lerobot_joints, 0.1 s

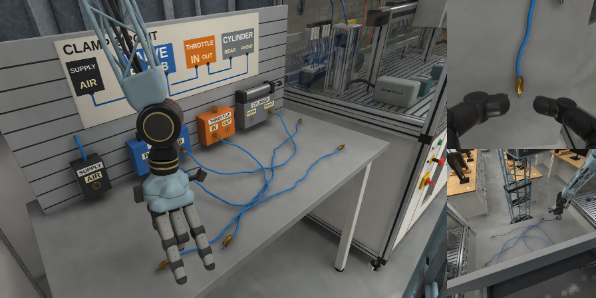R joints -15 83 2 114 -27 -20 -121, 439 178 72, -4 19 -98, -95 30 9, 26, tips 0 -26 158, 30 124 157, 0 24 160, -30 122 159. Torso joints 935. Base. Camera 60 429 555, 54 -67 -51, -80 -59 -6
{"j1.pos": -14.8, "j2.pos": 82.6, "j3.pos": 2.4, "j4.pos": 114.3, "j5.pos": -27.3, "j6.pos": -19.8, "j7.pos": -121.2, "grip.pos": 17, "thumb_x.pos": 0.0, "thumb_y.pos": -25.7, "thumb_z.pos": 157.5, "index_x.pos": 30.3, "index_y.pos": 124.5, "index_z.pos": 157.0, "middle_x.pos": 0.0, "middle_y.pos": 23.8, "middle_z.pos": 160.4, "ring_x.pos": -30.3, "ring_y.pos": 122.2, "ring_z.pos": 159.2, "t1.pos": 934.9, "forward.pos": 0.0, "left.pos": 0.0, "turn_left.pos": 0.0}

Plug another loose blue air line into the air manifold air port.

{"j1.pos": -15.4, "j2.pos": 83.3, "j3.pos": 2.5, "j4.pos": 113.3, "j5.pos": -28.3, "j6.pos": -18.9, "j7.pos": -121.2, "grip.pos": 17, "thumb_x.pos": 0.0, "thumb_y.pos": -25.9, "thumb_z.pos": 158.4, "index_x.pos": 30.3, "index_y.pos": 125.0, "index_z.pos": 156.5, "middle_x.pos": 0.0, "middle_y.pos": 23.7, "middle_z.pos": 160.5, "ring_x.pos": -30.3, "ring_y.pos": 125.1, "ring_z.pos": 156.5, "t1.pos": 938.1, "forward.pos": 0.0, "left.pos": 0.0, "turn_left.pos": 0.0}
